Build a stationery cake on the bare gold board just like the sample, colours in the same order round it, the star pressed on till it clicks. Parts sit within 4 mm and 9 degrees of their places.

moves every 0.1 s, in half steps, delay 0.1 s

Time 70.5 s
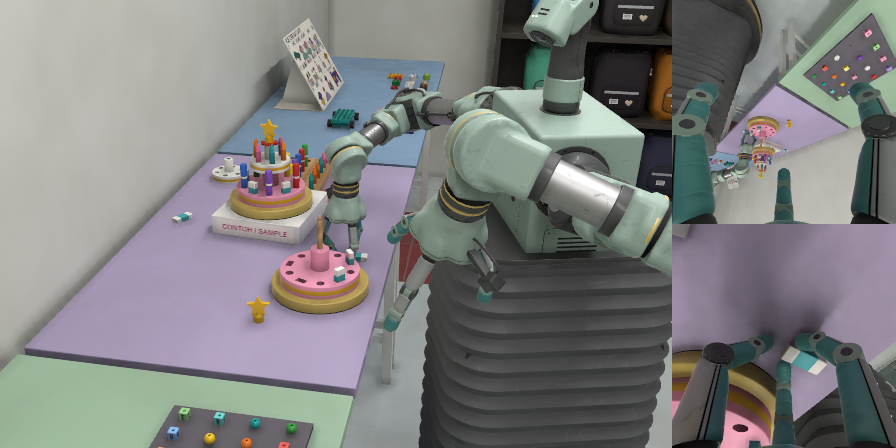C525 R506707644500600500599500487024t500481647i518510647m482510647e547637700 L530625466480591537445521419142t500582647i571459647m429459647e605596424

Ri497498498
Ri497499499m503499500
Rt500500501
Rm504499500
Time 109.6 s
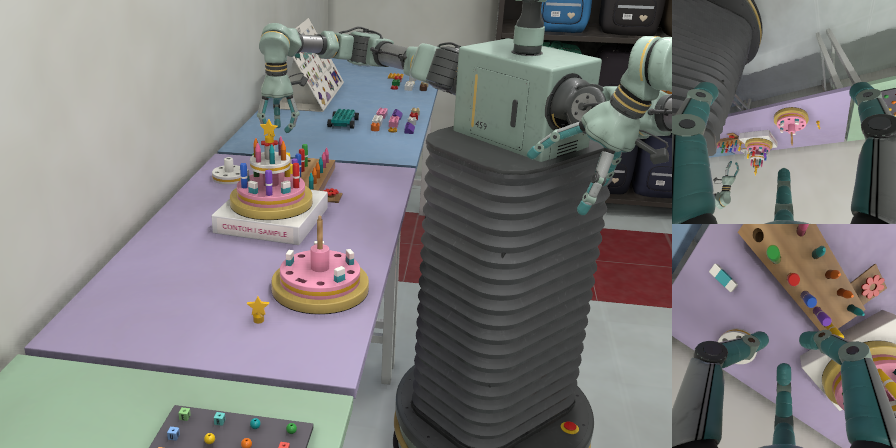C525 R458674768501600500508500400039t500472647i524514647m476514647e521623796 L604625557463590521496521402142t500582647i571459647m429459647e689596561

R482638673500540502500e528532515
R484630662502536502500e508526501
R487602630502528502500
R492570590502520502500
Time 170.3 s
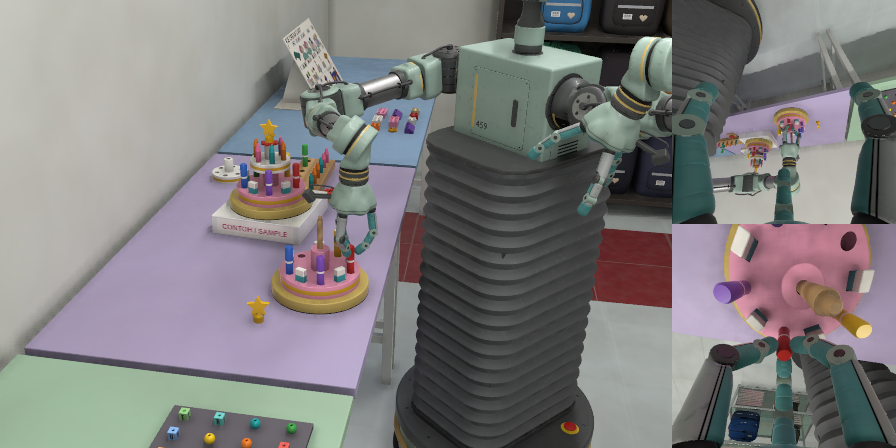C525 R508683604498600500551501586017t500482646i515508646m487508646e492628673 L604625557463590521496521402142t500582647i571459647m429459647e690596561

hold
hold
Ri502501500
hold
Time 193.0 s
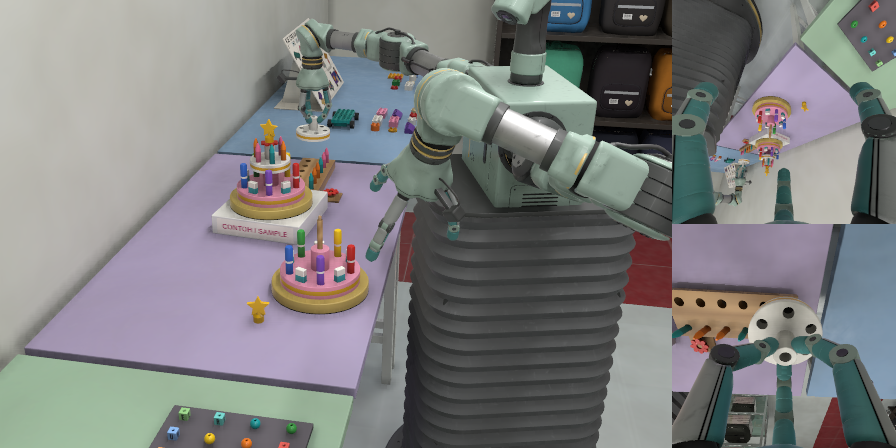C525 R482670788500600500561500579018t500485646i515509645m484509646e540612748 L526625512480591537446521419142t500582647i571459647m429459647e601596470

R503492454
R505486418t499519490
R509482390500502500500
R512476362
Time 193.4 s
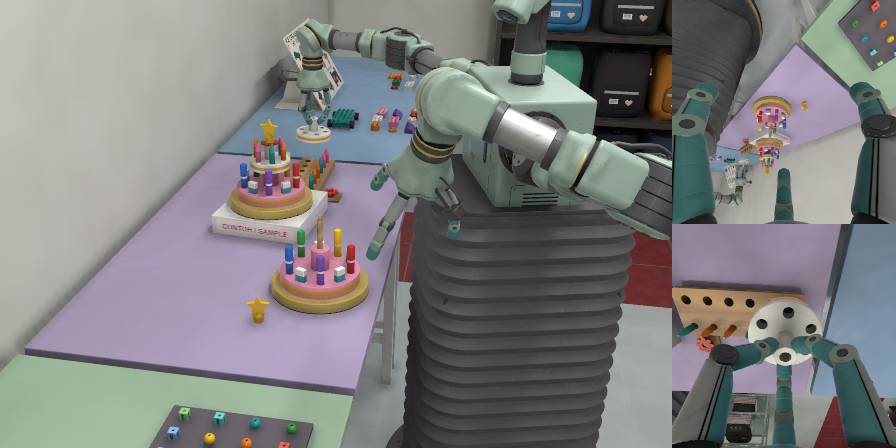C525 R482669780500600500561500579018t500485646i515509645m484509646e548613752 L526625513480591537446521419142t500582647i571459647m429459647e601596470

R513470340
R512462324498502500500
R513456316
R514450312498502500500
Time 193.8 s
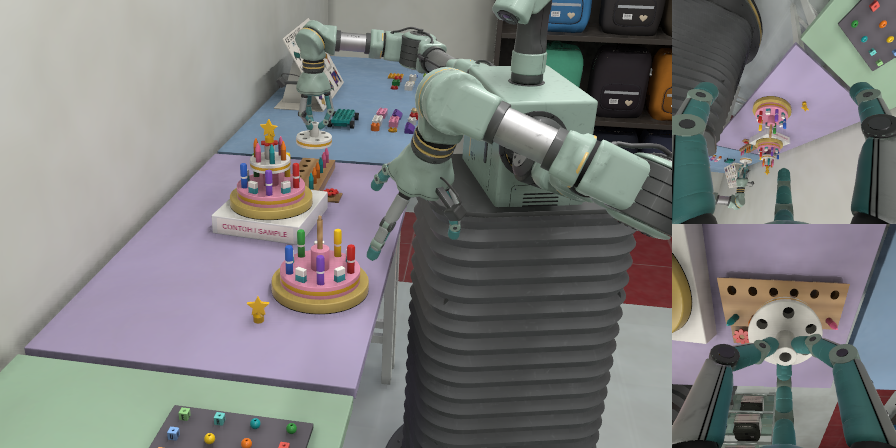C525 R484664749500600500562500578018t500485646i515509645m484509646e554613754 L526625512480591537446521419142t500582647i571459647m429459647e601596470

R514446312498502500500
R514444312
R514446312498504500500
R512452312e414466456
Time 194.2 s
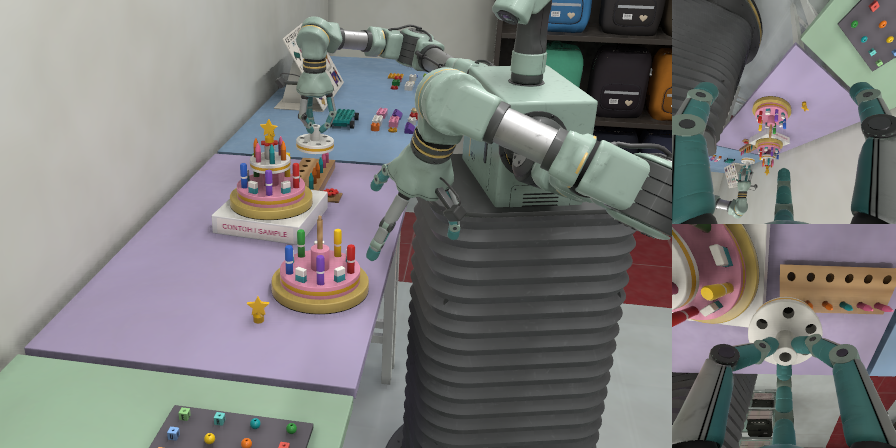C525 R486656722500600500563500578018t500485646i515509645m484509646e547610751 L526625512480591537446521419142t500582647i571459647m429459647e601596470

R514460312
R514468314498502498500
R514476314
R514484314498502500500
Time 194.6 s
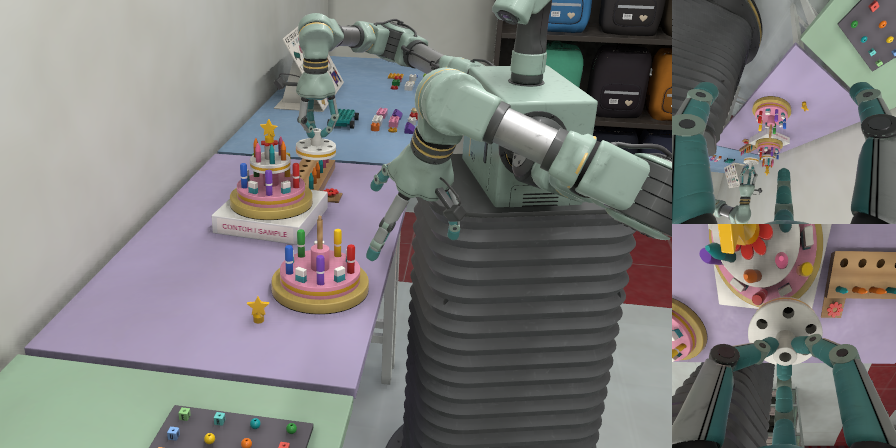C525 R488650691500600501564500577018t500485646i515509645m484509646e530604741 L526625512480591537446521419142t500582647i571459647m429459647e601596470

R514490314498502500500
R514494314
R513498316498502500500
R513498316498504500500
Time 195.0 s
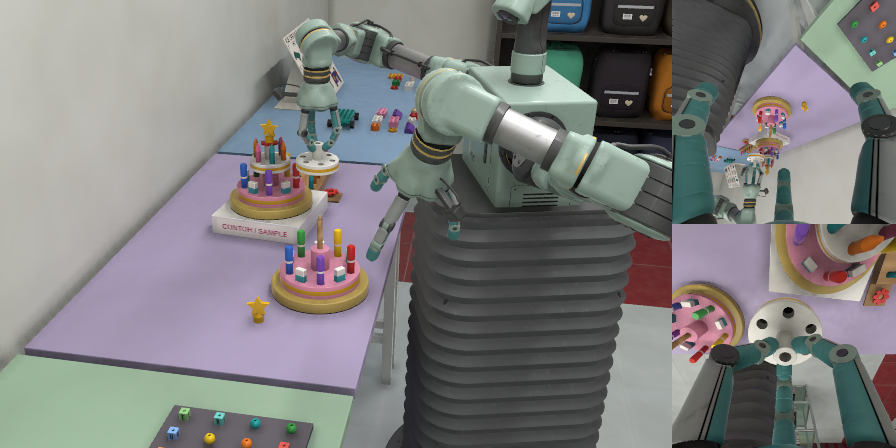C525 R489649659500600501565499576018t500485646i515509645m484509646e510603721 L526625512480591537446521419142t500582647i571459647m429459647e601596470

R515500316
R515500320
R514500326
R512498350498502502500
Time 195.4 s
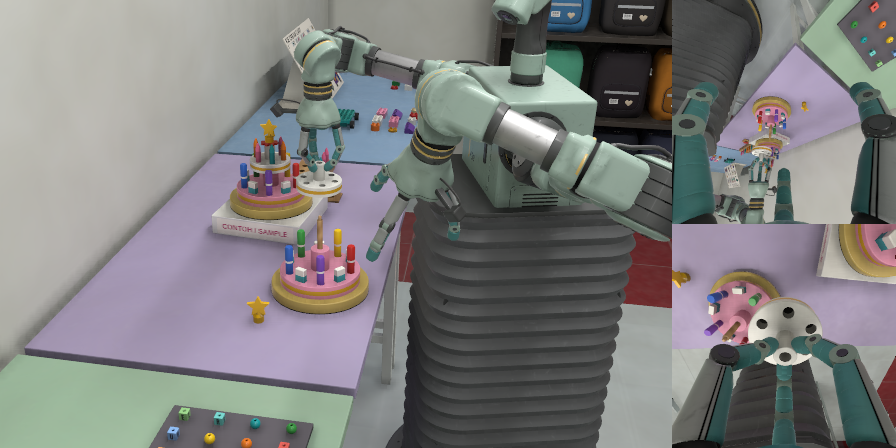C525 R491649624500600501566499575018t500485646i515509645m484509646e497602693 L526625512480591537446521419142t500582647i571459647m429459647e601596470

R510498386
R507498430
R505498468
hold
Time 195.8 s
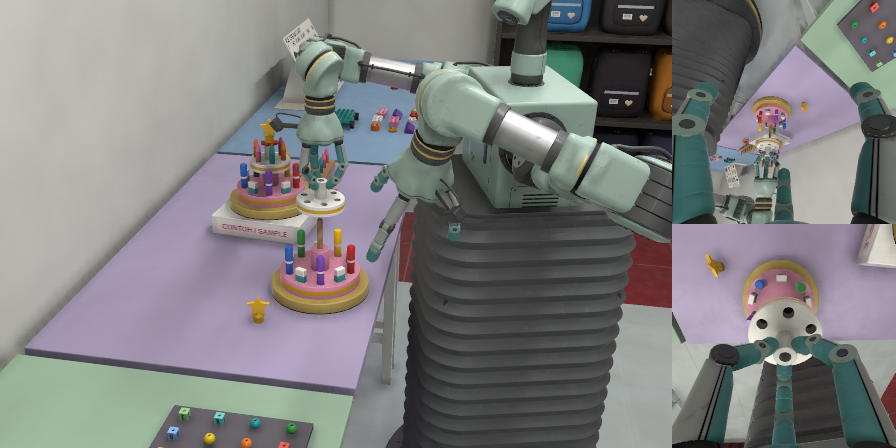C525 R492649609500600500567500575018t500485646i515509645m484509646e493602678 L526625512480590537446521419142t500582647i571459647m429459647e601596470

hold
hold
hold
Rt499519490i476489486m528484480
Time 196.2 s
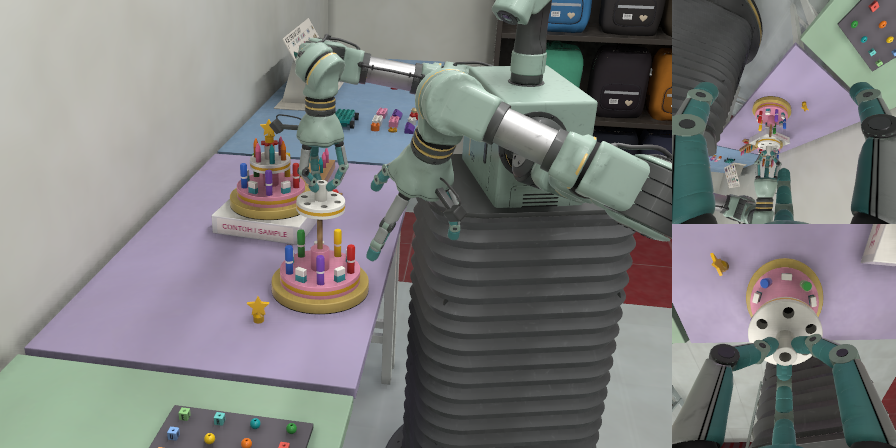C525 R492649608500600500567500575018t500485646i515509645m484509646e493602678 L526625512480591537446521419142t500582647i571459647m429459647e601596470

hold
R501498504
R501498506
hold
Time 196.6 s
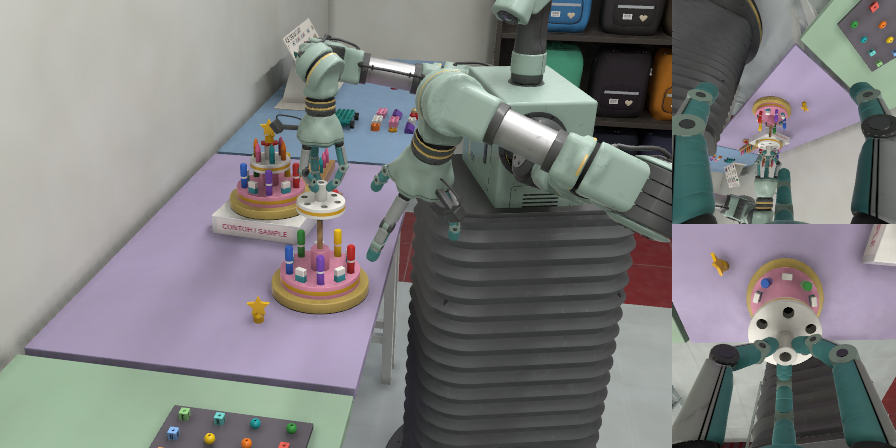C525 R492649608500600500567500575018t500485646i515509646m484509646e493602678 L526625512480590537446521419142t500582647i571459647m429459647e601596470

hold
hold
R500506502500498498500
R498514500501494496500t499519490m528484479
R498520500t499519490
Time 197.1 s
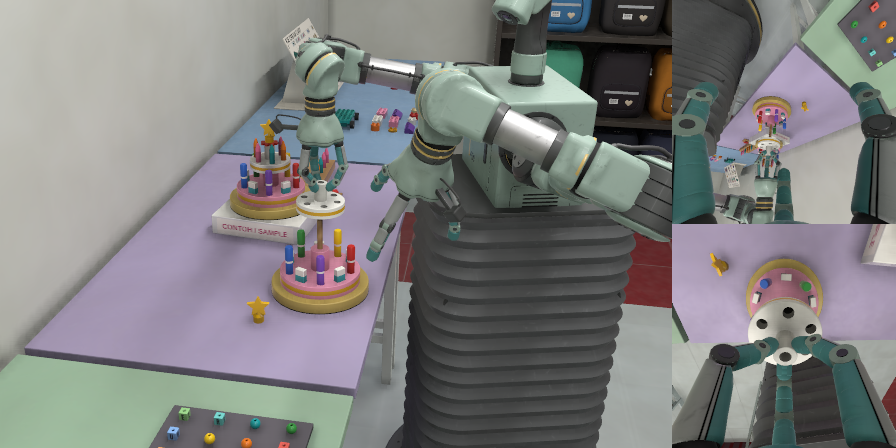C525 R492650609501600500566500575018t500485646i515509646m484509646e493603678 L526625512480590537446521419142t500582647i571459647m429459647e601596470

R500520500t499519490
R502516502t499519490
R502512502t499519490
R502506502t499519490
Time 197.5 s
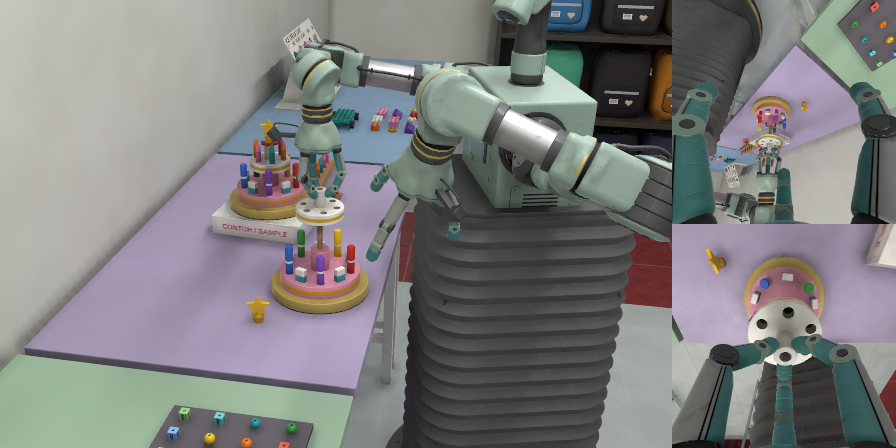C525 R492653608502600500565499576018t500485646i515509646m485509646e493605678 L526625512480590537446521419142t500582647i571459647m429459647e601596470

R502502502t499518490
Rt499518490
Rt499519490
Rt499519490
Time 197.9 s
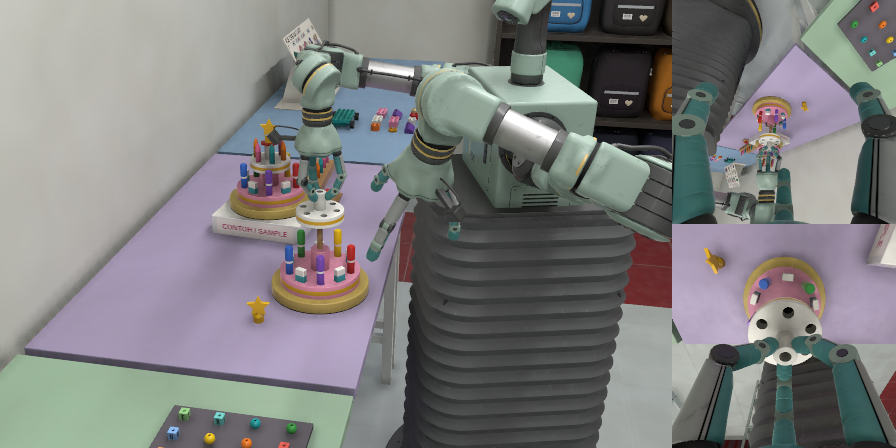C525 R492654608502600500565499576018t500485646i515509646m485509646e493605678 L526625512480590537446521419142t500582647i571459647m429459647e601596470

Rt499518490
R502498502t499518490
R502502502498500500500t499518490
R502508502t499518490e498516500
R502514502t499518490e498522502
R502514502t499518490
R504510503t499518490
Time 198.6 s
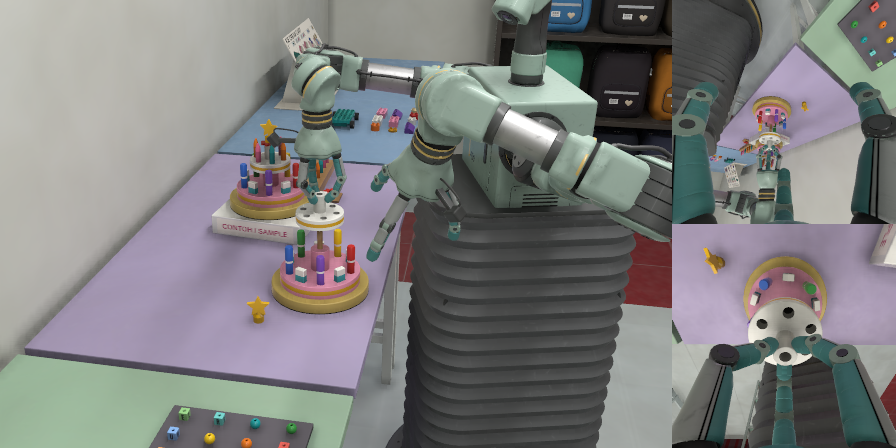C525 R492657608502600499565499576018t500485646i515509646m485509646e493608678 L526625512480590537446521419142t500582647i571459647m429459647e601596470

Rt499518490
Rt499518490
Rt499518490
Rt499518490
R502498502t499518490
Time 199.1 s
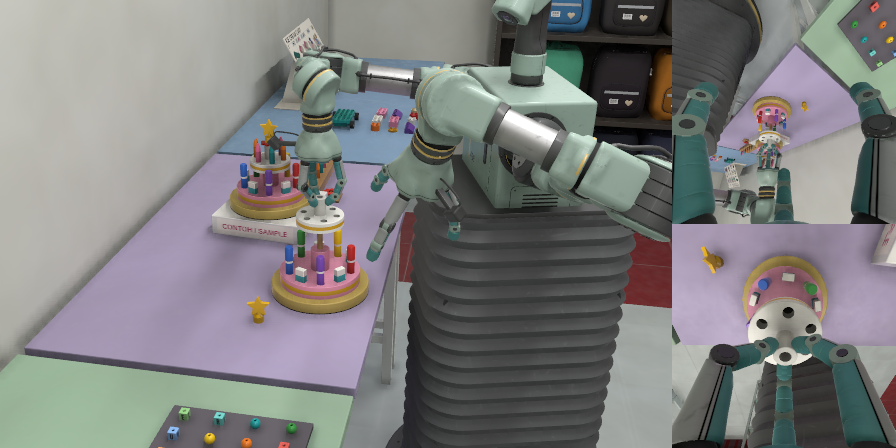C525 R492657608502600499565499576018t500485646i515509646m485509646e493609678 L526625512480590537446521419142t500582647i571459647m429459647e601596470

R502504502t499518490
R502514502t499518490
R502532502t499518490
R502546502t499518490m528483479
R502556502t499518490
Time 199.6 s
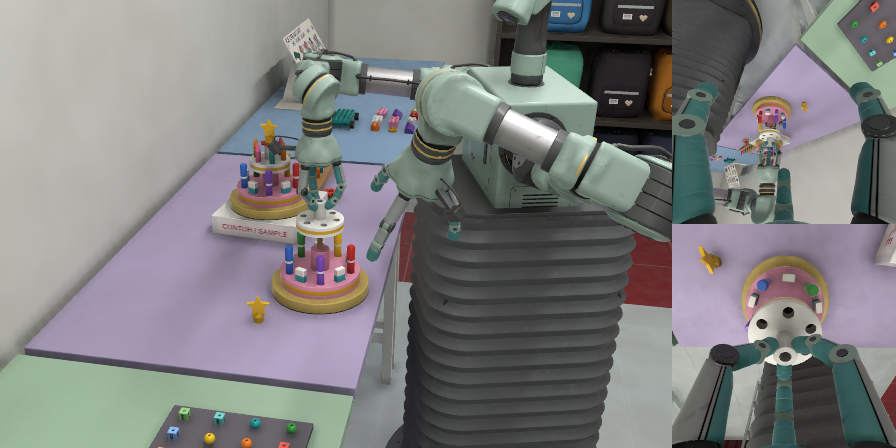C525 R492662608502600499565499576018t500485646i515509646m484509646e492612679 L526625512480590537446521419142t500582647i571459647m429459647e601596470

R502558502t499518490
R502548502t499518490i477489486
R502534502t499518490
Rt499518490m528484479
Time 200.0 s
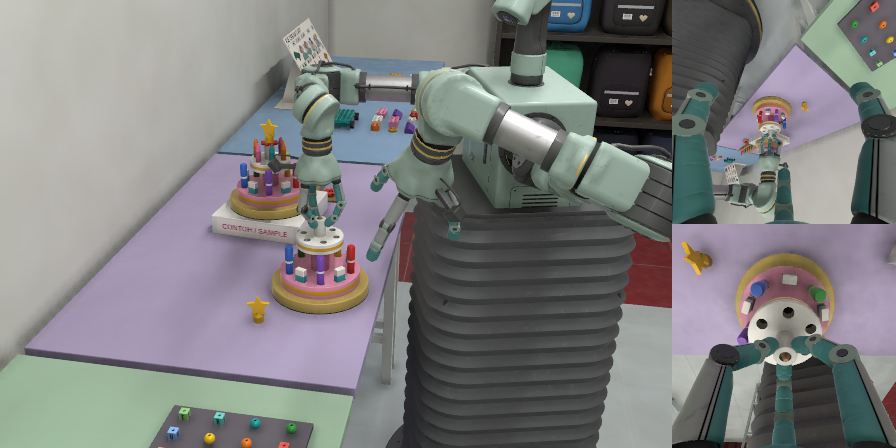C525 R492671608502600499565499576018t500485646i515509646m484509646e492618679 L526625512480590537446521419142t500582647i571459647m429459647e601596470

Rt499518490
Rt499518490
Rt499518490
Rt499518490
Rt499518490
R502498502t499510496i487494494m515491491
Rt500499500i499500500m501500500
Rt500498500i501501500m499501500
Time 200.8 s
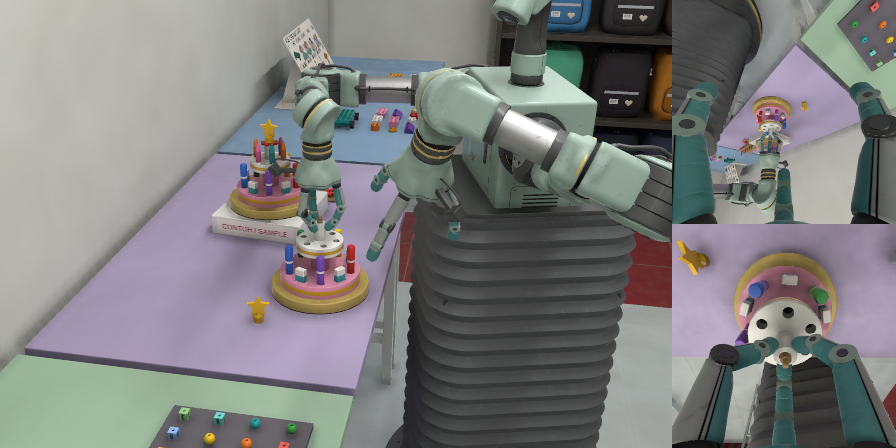C525 R492672608502600499565499576019t500484646i515509646m484510646e492618679 L526625512480590537446521419142t500582647i571459647m429459647e601596470

Rt500498500i502501500m498501500
Rt500497499i503502499m498501499
Rt500493500i506503500m495503500
Rt500493500
